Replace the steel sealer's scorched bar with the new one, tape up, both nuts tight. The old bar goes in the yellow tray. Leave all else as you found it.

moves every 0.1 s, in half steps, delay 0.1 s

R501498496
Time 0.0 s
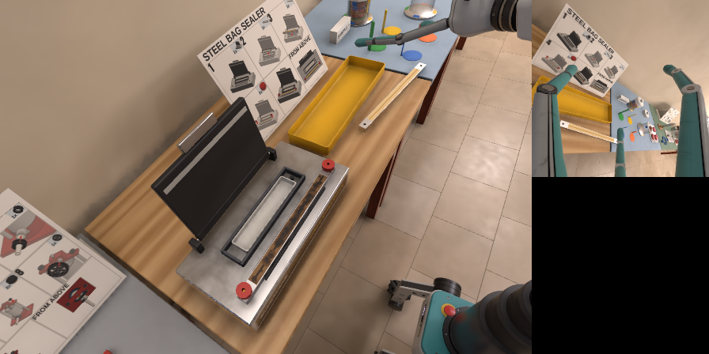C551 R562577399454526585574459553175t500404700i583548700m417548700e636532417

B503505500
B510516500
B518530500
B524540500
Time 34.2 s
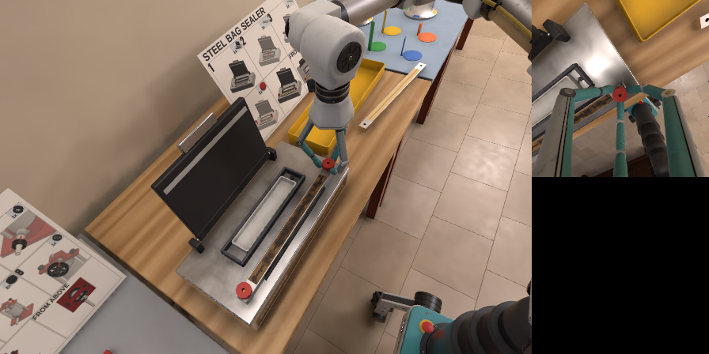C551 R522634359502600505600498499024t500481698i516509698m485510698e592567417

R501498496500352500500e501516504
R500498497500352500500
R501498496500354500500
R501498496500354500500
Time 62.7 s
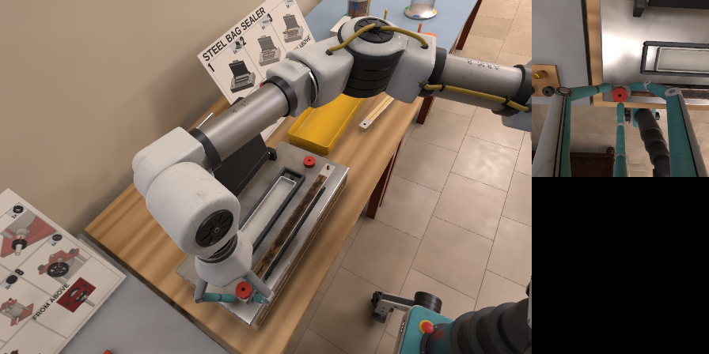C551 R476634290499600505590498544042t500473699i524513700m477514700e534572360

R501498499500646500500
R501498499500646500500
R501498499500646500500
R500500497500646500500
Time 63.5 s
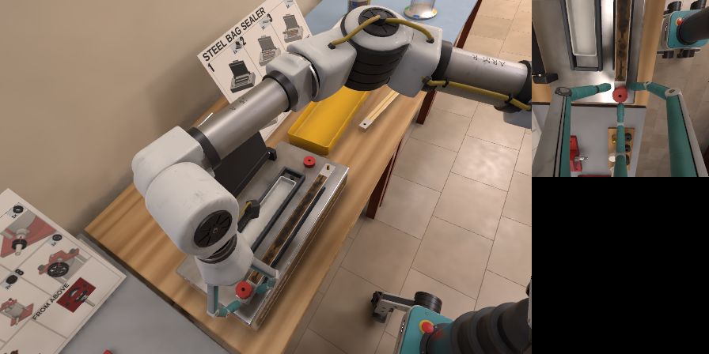C551 R470634292506600500543498410042t500473699i524513700m477514700e535568360

R503498497500638500500t500501500i498499499m502499499
R500498497500602500500t500505499i493496498m507496498
R500498497500560500500t500510498i488493496m513492496
Rt500515496i482490494m518489494
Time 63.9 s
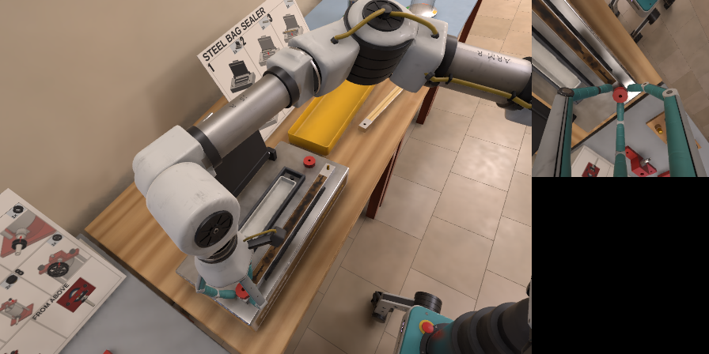C551 R470634295504600496472498404032t500477699i518511699m481511699e535565359

Rt500509497i488493496m514491495
Rt500506498i490496497m511493496
R501498499t500505499
R501498499500476500500i489496497m511493497
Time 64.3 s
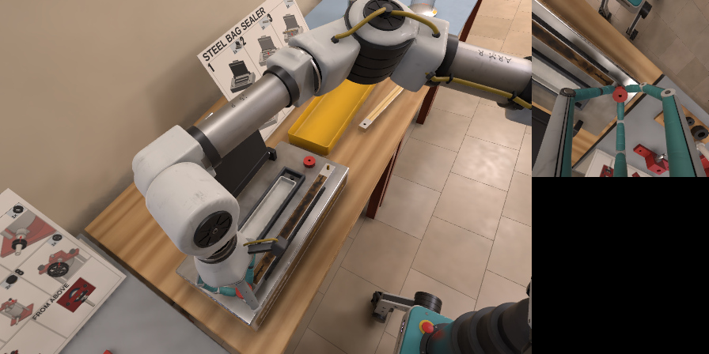C551 R470634296504600496462498408025t500482698i516508698m483510699e535565359

R501498499500434500500
R501498499500394500500
R501498499500370500500
R501498499500360500500
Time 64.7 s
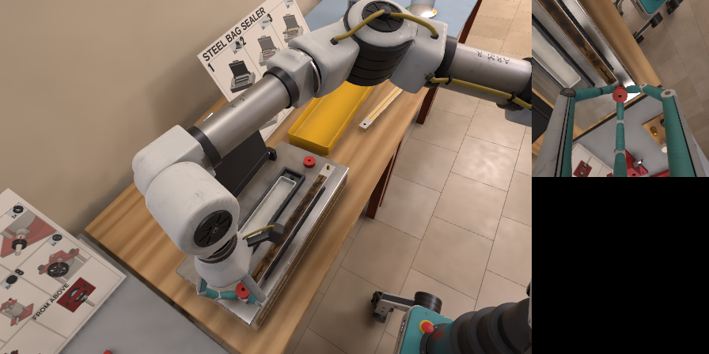C551 R470634294505600497496497400025t500481698i515509698m482510699e535566359

R501498499501356501500
R500498497501354501500i492494497m513494496
R500498497501354501500
R500498497500356500500
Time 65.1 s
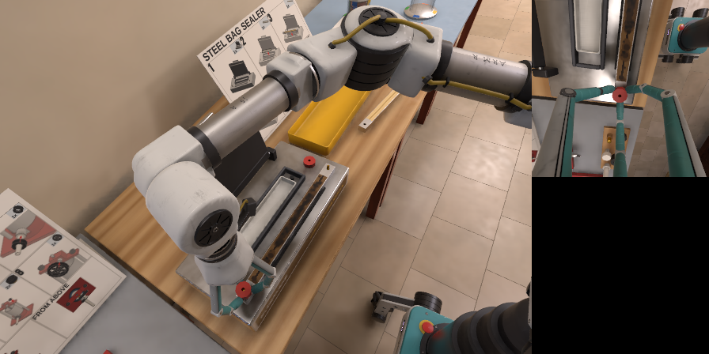C551 R471634291505600502567498425025t500481698i515509698m482510699e535568360

R501498496500356500500
R501500496500356500500
R501500496501354501500
R501500496501354501500
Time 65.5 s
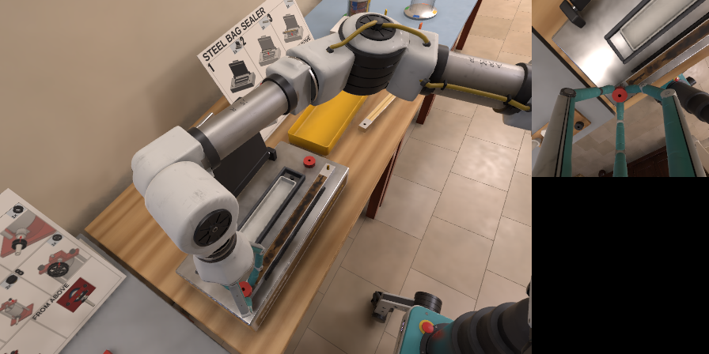C551 R474634290503600505600498494025t500481699i515508698m483510699e534571360

R501500496501354501500t500508498i489495497m513494496
R501500496500354500500t500510497i487494496m515493495
R501500496500354500500t500511497i485493495m517492494
R501500496500354500500m516492494
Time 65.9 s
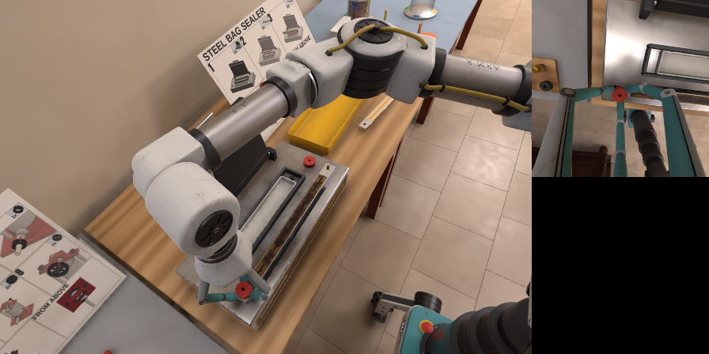C551 R477634291498600505575498566025t500481698i516508698m484510699e534572360

R504498496500354500500
R504500496500356500500
R504500496500356500500
R504500496500354500500
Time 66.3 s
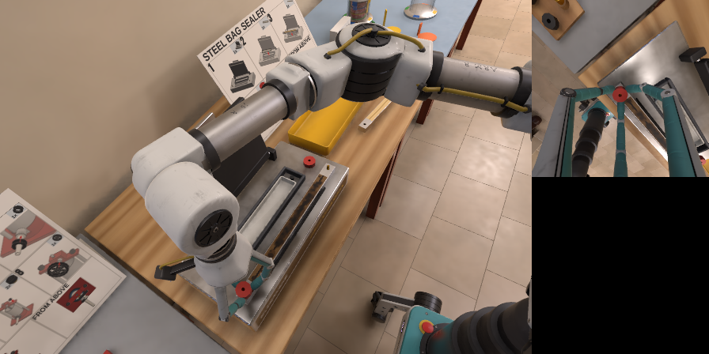C551 R478634294495600502506498600024t500481698i516509698m485511699e534574360

R503500497500354500500
R503500497500354500500
R504500499500354500500i484492494m515489494
R504500499500354500500
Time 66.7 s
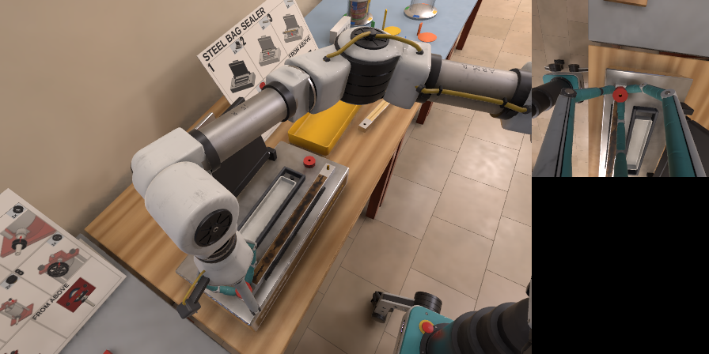C551 R477634297495600498433498575024t500482698i516509698m484511699e533576361

R504500499501354501500
R504500499503356500500
R504500499503356500500
R504500499501378499500t500505499i492495498m508495498
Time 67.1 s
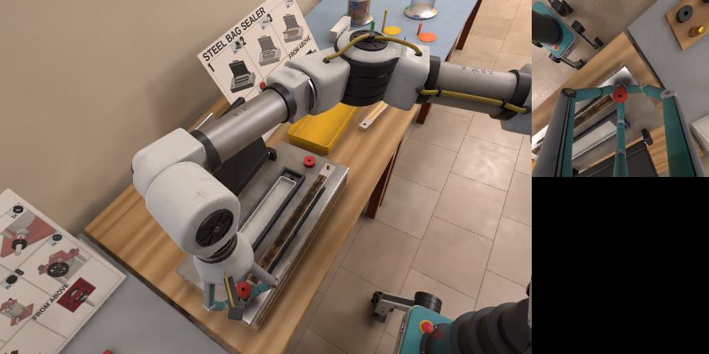C551 R475634298497600495400497506024t500482698i515509698m484510699e533577361

R503498500500418500500t500499500i500499500m501500500
R503498500500482500500i501500500m500501500
R503498500500550500500t500498500i502500500m499501500
R501498499500602500500t500498500i502500500
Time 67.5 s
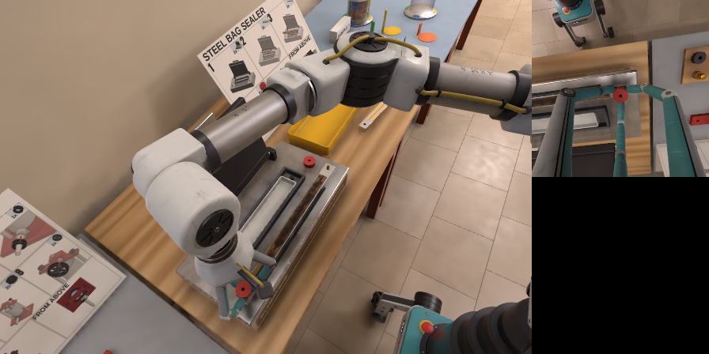C551 R473634298499600494406497467028t500481698i517511699m482512699e533577361

R501498499500632500500t500497500i502501500m498500500
R501498499500642500500t500495500i505503500m496502500
R501498499500646500500t500495501i505503500m495502500
R501498499500646500500t500496501
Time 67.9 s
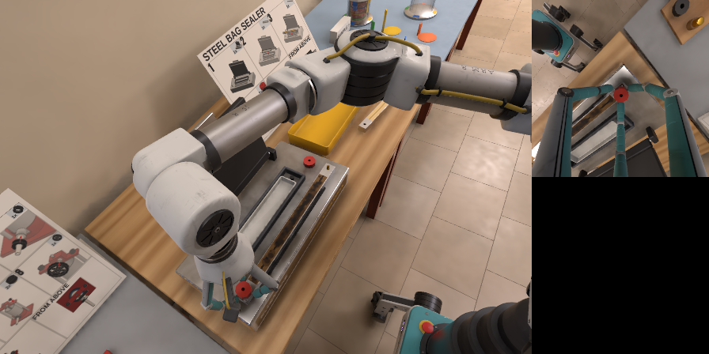C551 R476634298496600496406498533036t500476698i521512699m479513699e533577361

R501498499500648500500m498500500e501488499
R501498499500648500500t500499500
R500498497500648500500t500499500i500500501
R500498497500646500500
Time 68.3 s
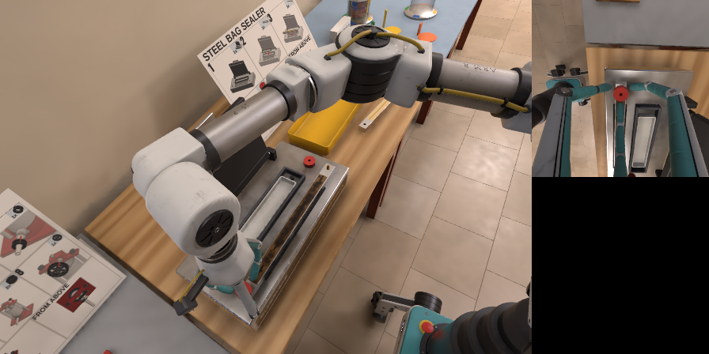C551 R478634296494600500458498591042t500473699i524514699m476514699e534575361

R500500497500646500500
R501500499500646500500
R503498497500648500500
R503498497500648500500
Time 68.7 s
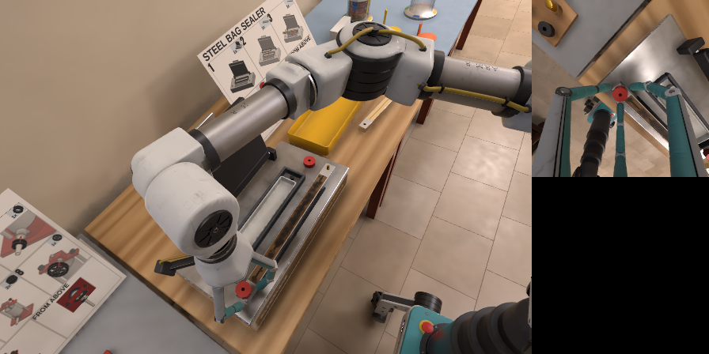C551 R478634292496600504535498594042t500473699i524514700m476514699e534574360

R500498497500648500500
R500498497500646500500
R500498497500646500500
R501498496500646500500
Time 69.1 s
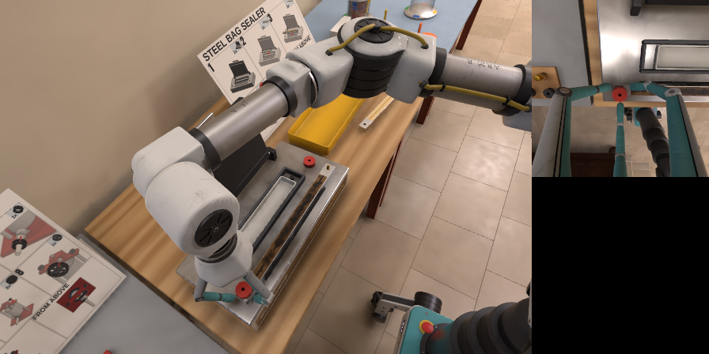C551 R476634290500600505591498541042t500473699i524514700m476514699e534572360

R503498497501648499500
R501498499501648499500t500505500i495497500m505497500
R500498497501648499500t500511500i491495500m509495500
R500498497500622500500t500504499i494497498m505497499
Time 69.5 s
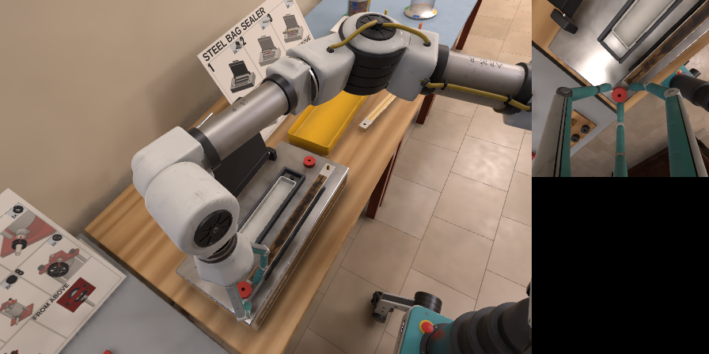C551 R473634290504600504593498463036t500476699i521512700m479512699e534571360

R500498497500580500500t500501500i498499500m501500500
Rt500502500i499499500m501499500
Rt500508499i492495498m508495498
Rt500512496i485491495m515491495
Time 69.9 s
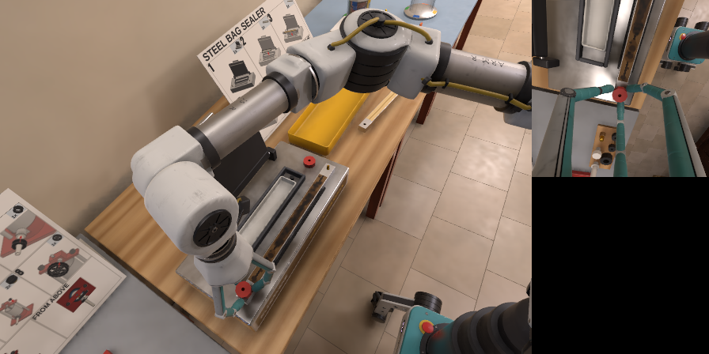C551 R471634291505600502568498427028t500480700i516509699m482511700e534569360

Rt500512496i485492494m515490494
R503498497500494500500i486492495
R503498497501456501500
R503498497501414501500
R501498496500378500500
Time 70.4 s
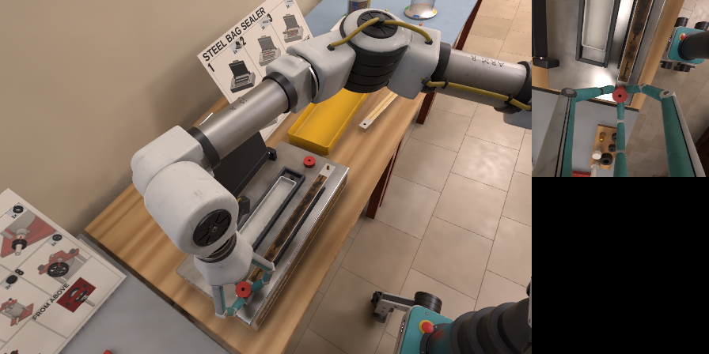C551 R471634291505600502571497429024t500481699i514509699m484510699e535569360

R501498496500362500500
R501498496500356500500
R501498496500354500500t500512496m516491494
R501498496500352500500t500514496i485491494m517490494
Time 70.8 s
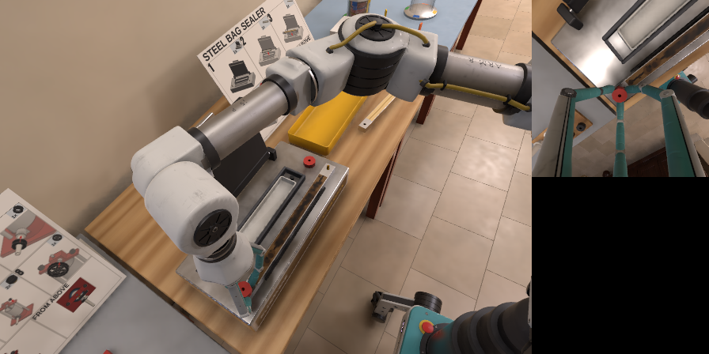C551 R474634290503600505599498490024t500481699i514508699m484509699e534571360

R501498496500352500500
R501498496500352500500
R504498496500352500500
R504498496500354500500
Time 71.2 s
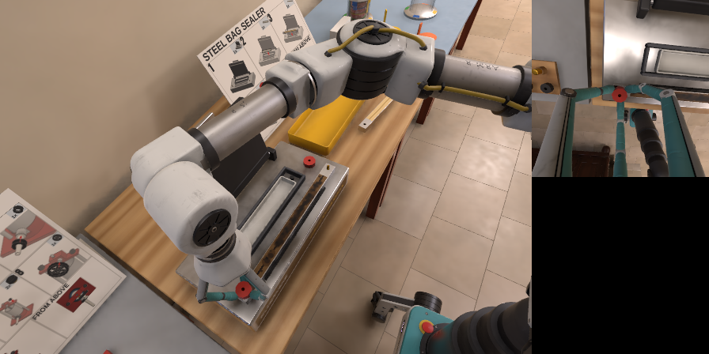C551 R477634291499600505577498564024t500481699i515508699m484510699e534573360

R504498496500354500500
R504498496500354500500
R504498496500352500500
R504500496500352500500
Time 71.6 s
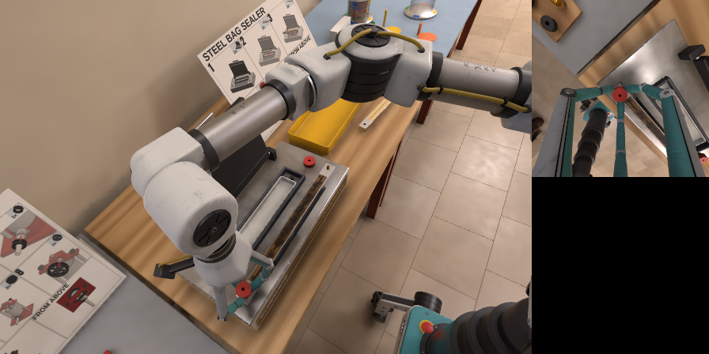C551 R478634294495600502508498600024t500481699i515508699m485510699e534575360

R506500497500352500500
R504498499500352500500
R504498499500352500500t500512496i483491494m515488494
R504500499500354500500
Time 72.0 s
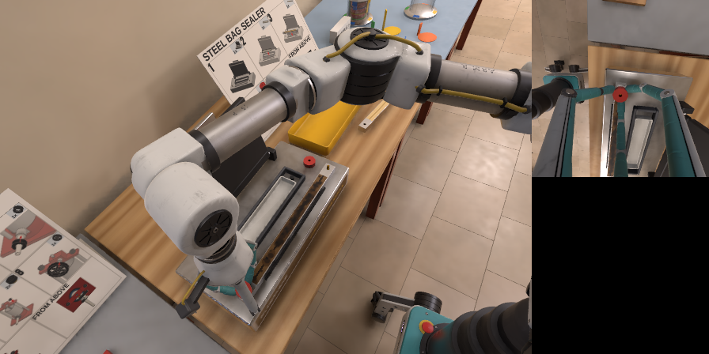C551 R477634297494600498434498576024t500482699i516509699m485511699e533576360

R504500499500354500500
R504500499500354500500
R503498500500360500500
R503498500501396499500
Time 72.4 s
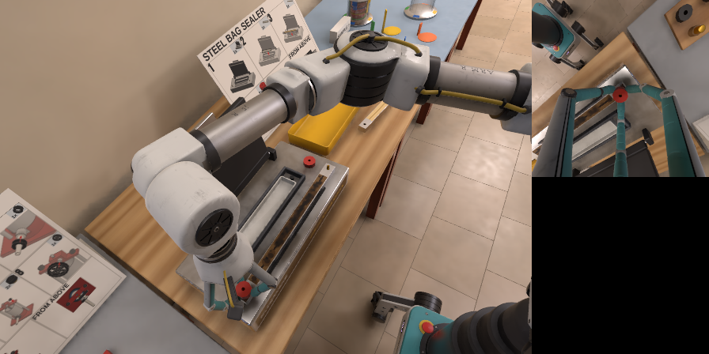C551 R475634298497600494400498506024t500482698i515509699m485511699e533577361

R503494500
R501490499m515487494
R503484500
R504478499
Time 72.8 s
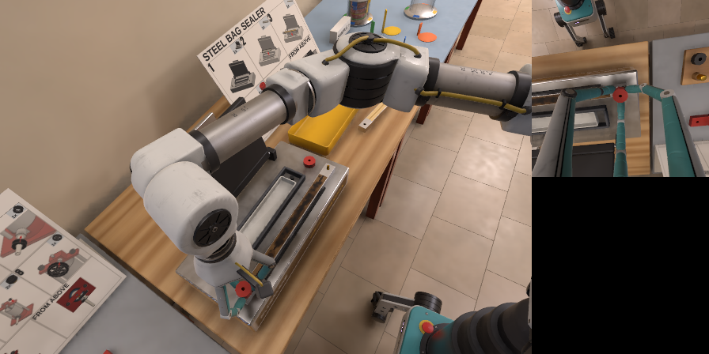C551 R473633298500600494407498462024t500482698i515509699m484511699e533578360

R504476499
R503478497500500500500
R501482499
R500488497
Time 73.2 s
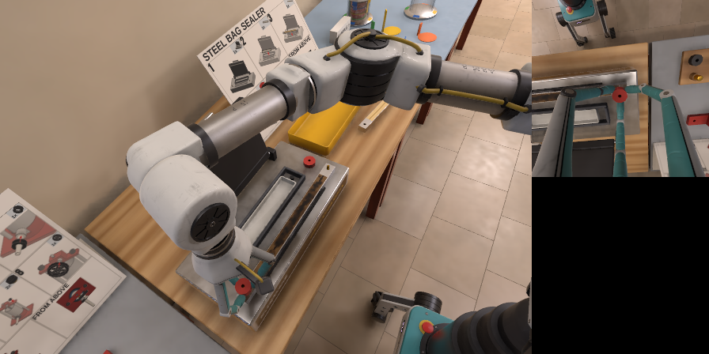C551 R473630298500600494408498462024t500481699i514509699m483510699e533576360

Ri485491494m517488493
R501494499
hold
hold
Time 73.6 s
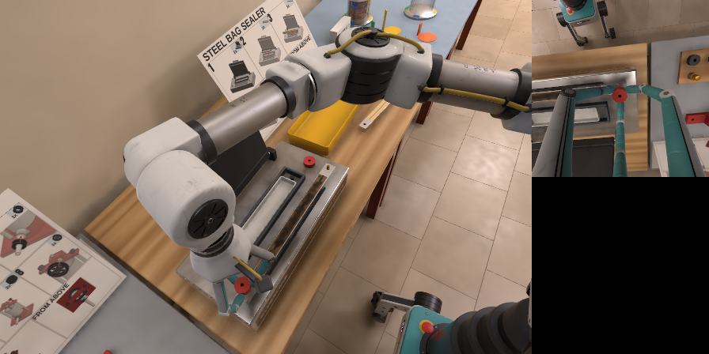C551 R473629298500600494408498462024t500481699i514509699m484510699e533575360

hold
R489498503500518500500
R477498511500538500500
R461500521500562500500
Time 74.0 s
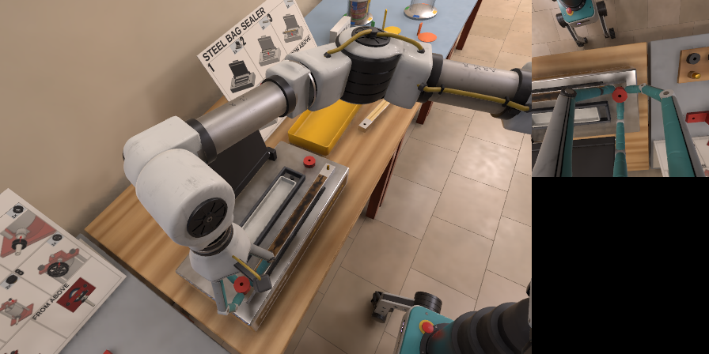C551 R472629298500600494406498465024t500481699i514509699m484510699e533575360

R451504528501580501500
R450518529501590501500
R453534526501592501500
R467546518500578500500
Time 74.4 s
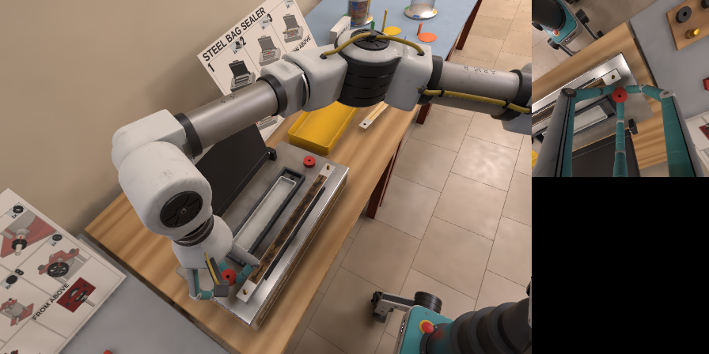C551 R467630303498600495400498506024t500481699i514508699m484510699e533575358

R481548510500558500500
R493542504501534501500
R499532499
R501518499
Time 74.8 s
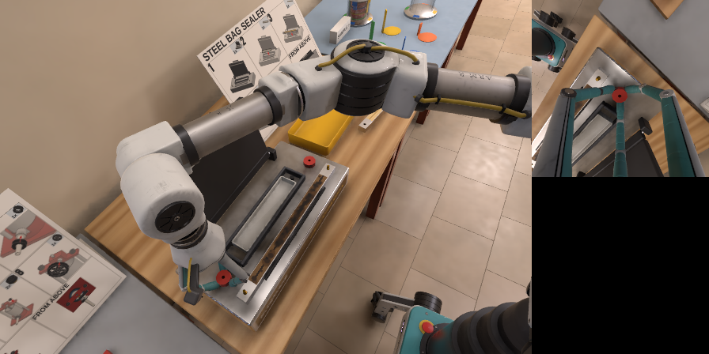C551 R465638305497600496407498537024t500481699i514508699m484510699e532579357

R501508499500502500500t500509498i489493496m513491495
Rt500503500i496498499m505497499
Rt500499500i500501500m499500500
R500500497i501501500m499501500
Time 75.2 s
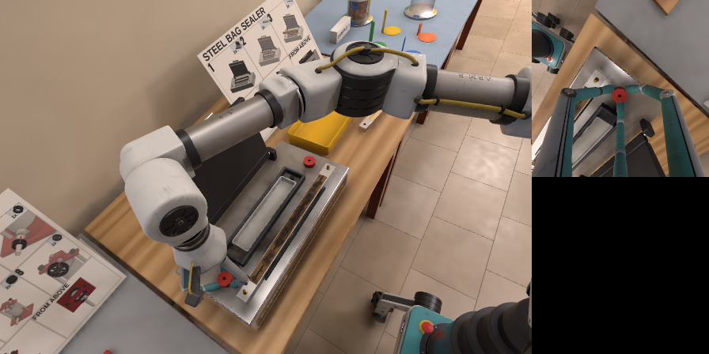C551 R465639305496600496408498538025t500480699i515509699m483510699e532580358

Rt500499499i501501500m498501500
Rt500498500i502501500m498501500
Rt500494500i506504500m495503500
Rt500493501i507504500m494503500
Ri506503500
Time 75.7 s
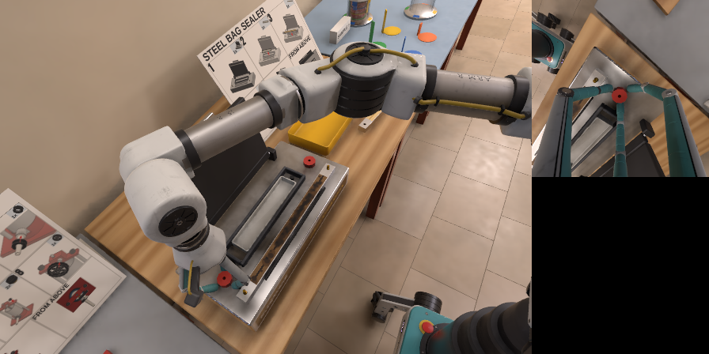C551 R465639305496600496408498538036t500475699i520512699m479513700e532580357

hold
Ri502501500
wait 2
R501490499t500498500i502501500m498501500
R501480499
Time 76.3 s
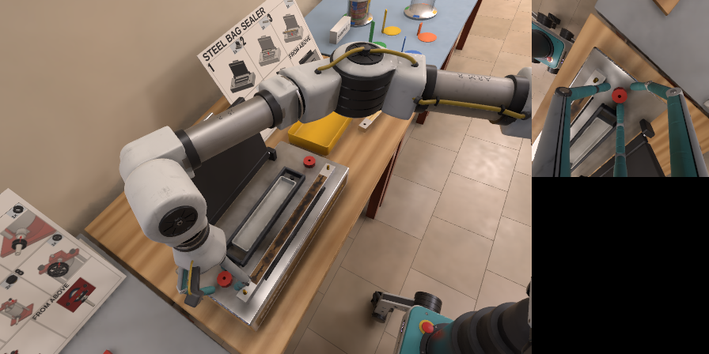C551 R465639305496600496408498538044t500472700i525514699m475514700e532580357

R503468497
R504460499500504500500
R508452500500524500500
R514446506500550503500
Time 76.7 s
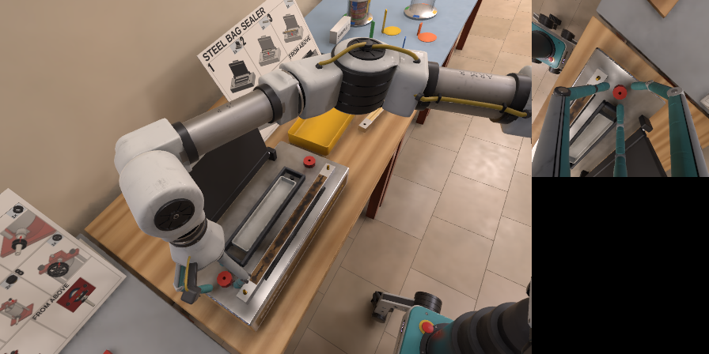C551 R465635305496600496408498539048t500470700i526515699m474515700e532578357

R527444516496584513500
R542446526491610522500e541464588
R557454536485626528500e556468613
R571468545481632527500e565470616
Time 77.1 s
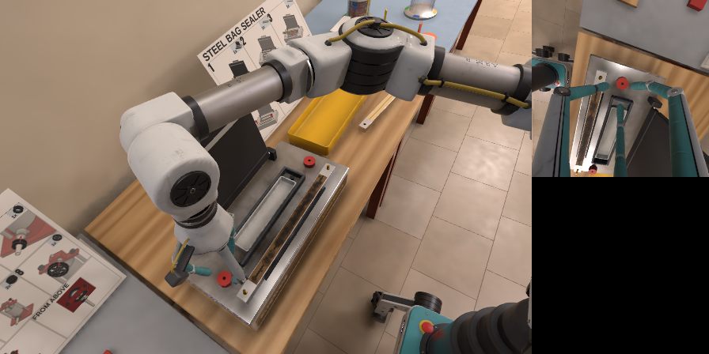C551 R470627307487599497434494575048t500470700i526515699m474515700e535573364

R576480549477632519500e568484610
R578490552474632514500
R577494554473634507500
R576496552473634501500
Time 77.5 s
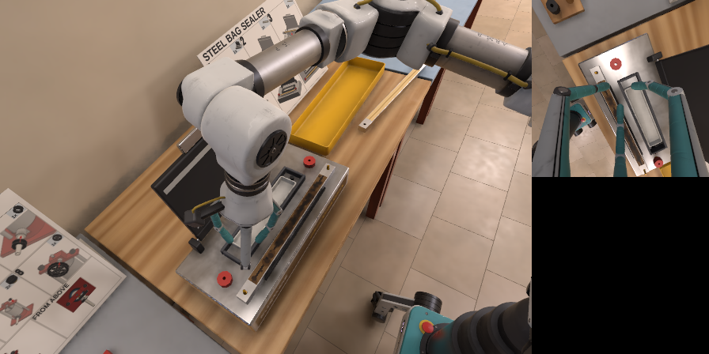C551 R483624312474597500500500600048t500470700i526515699m473515700e545569381

R573496549475634494500
R571500548478634488500
R564504543479634481500
R557508539482634476500e524498524
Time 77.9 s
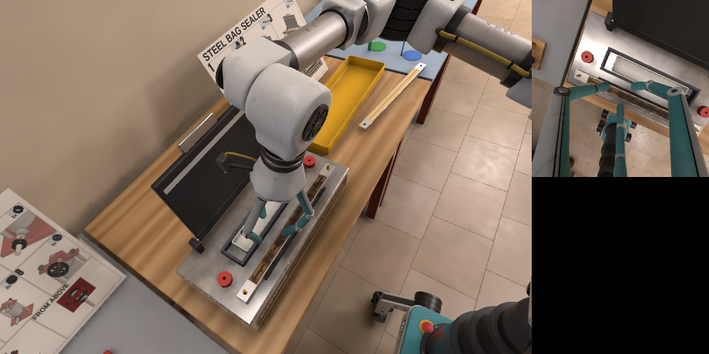C551 R493624317478597504566512574048t500470700i526515699m473515700e554568392

R545514532485634470500e508498509
R535518527491634467500
R524522519493636473500
R518524513496632484500
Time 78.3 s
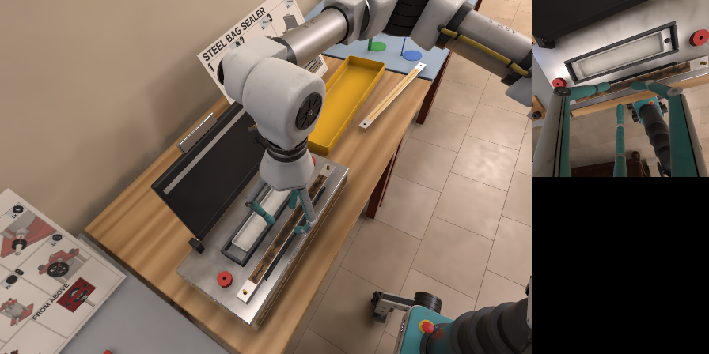C551 R498626322497600505599503510048t500470700i526515699m473515700e557568394

R511522506499610493500
R507518502500580497500
R503512500500548500500
hold
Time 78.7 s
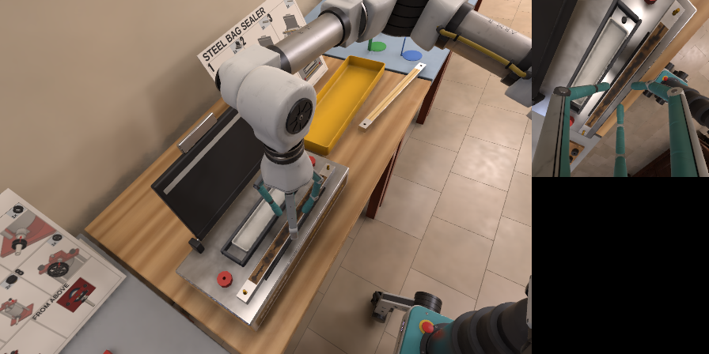C551 R497629324504600503589498454048t500470700i526515699m473515700e557568395

hold
hold
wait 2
R501510496
R503520497
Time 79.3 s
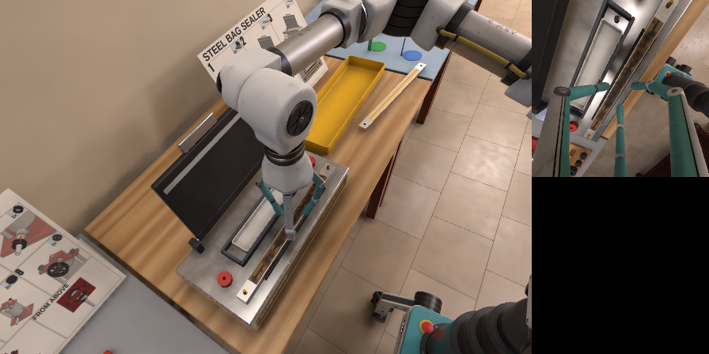C551 R497630324504600503586498448048t500470700i526515699m473515700e557568395

R503532497
R501536499
R501532499
R501526499
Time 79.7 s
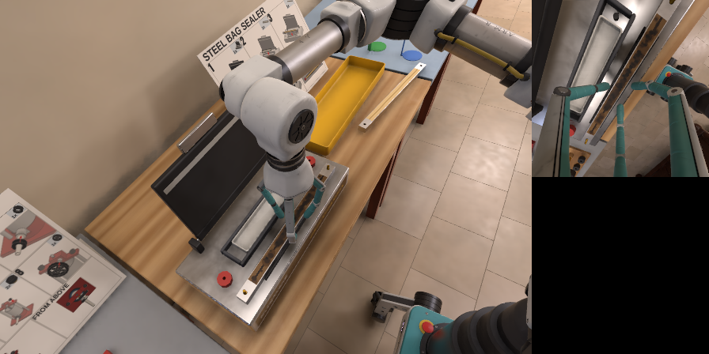C551 R497634324504600503586498449048t500470700i526515699m473515700e557570395

hold
R503508497
hold
Rt500503500i498499500m503499500
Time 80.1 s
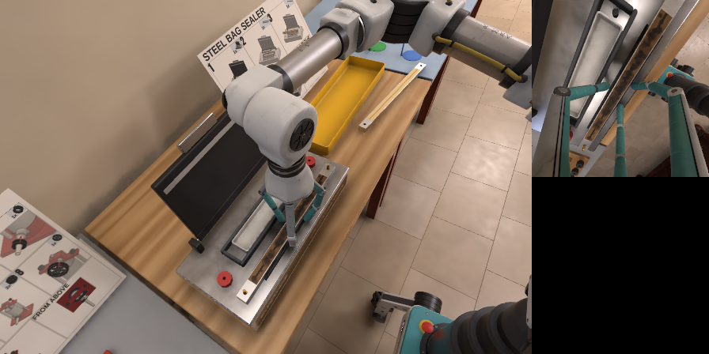C551 R497638324504600503586498449048t500470700i526515699m473515700e557572396

Rt500509500i493496500m508496500
Rt500512500i490494500m511494500
Rt500512500i490494500m511494500
Rt500499500i490493500m499499500
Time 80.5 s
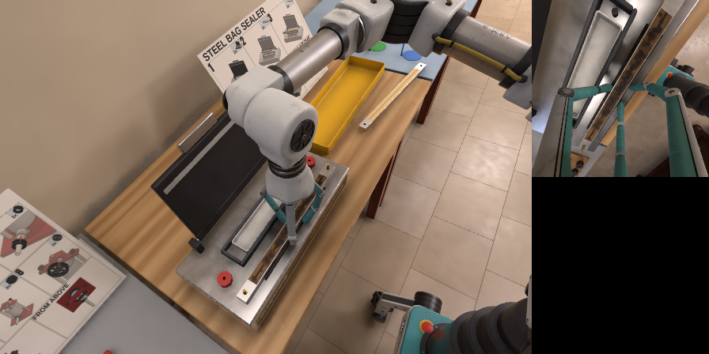C551 R497638324504600503586498449036t500477700i521513700m480513700e557572396

Rt500504499i498497499m502496499
Rt500520493i482486492m520485491
Rt500537485i465476480m540475479
Rt500547477i454468469m549467468
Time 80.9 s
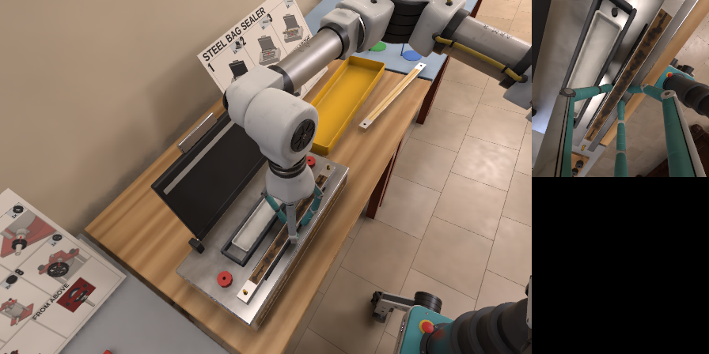C551 R497638324504600503586498449029t500477700i515513700m484512700e557572396

Rt500546478i464472475m536471475
Rt500545479i466471476m533470476
Rt500544480i464472475m536471474
hold
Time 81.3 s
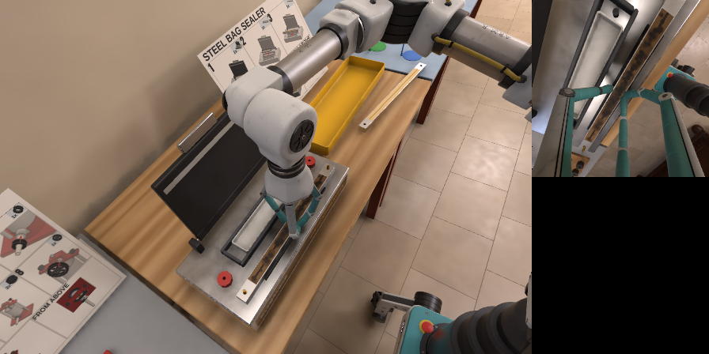C551 R497638324504600503586498448015t500479699i504510695m497510695e557572396

hold
R504484496
R504476496
R504474496
hold
R501488496
